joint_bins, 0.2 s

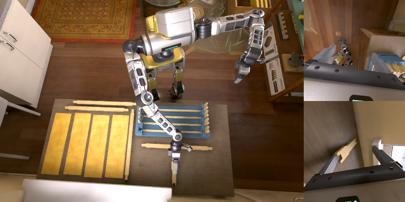R joints 78 6 -119 39 -143 45 8, 731 -173 70, 79 -29 -54, 51 -18 84, 105. L joints 119 85 -105 122 -80 101 -82, 329 360 251, 0 0 -100, 87 -50 0, 110. Torso joints 451. Base. Camera 701 -254 1293, -33 6 -94, 29 96 -5

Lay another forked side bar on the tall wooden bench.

133 137 125 157 118 143 144 243 128 128 128 128 128 128 128 255 128 128 128 128
